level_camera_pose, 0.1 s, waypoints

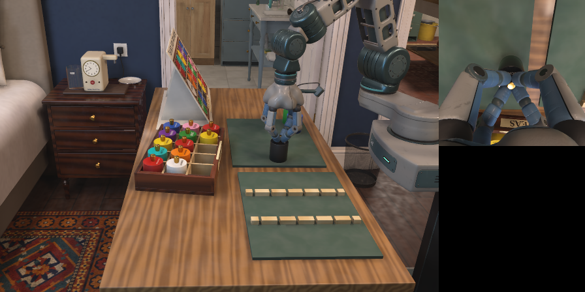R 185 501 1131, 0 100 0, -68 0 -73, 9, tips 0 -15 155, 13 0 154, 0 13 154, -15 0 154. Base. Camera 585, 1 43 90, 100 -2 0
R546625533500600500432500427009t500500500i500500500m500500500r500500500 B500500500

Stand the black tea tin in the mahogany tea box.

R545617533500600500431500427000t500506497i489500494m500489494r511500494
